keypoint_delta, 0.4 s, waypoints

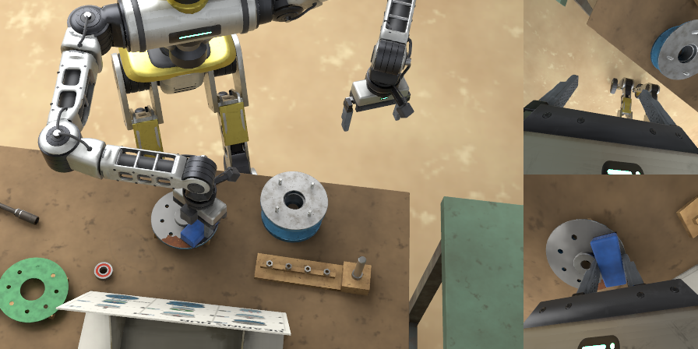R -45 1613 883, 0 100 0, 78 0 -63, 39. L 323 1468 1078, 0 100 0, -96 0 -28, 110. Base. Camera 2466, 5 84 53, 100 -6 0

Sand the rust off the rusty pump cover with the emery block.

R504503504510500497490500502 L500500499 B500500500
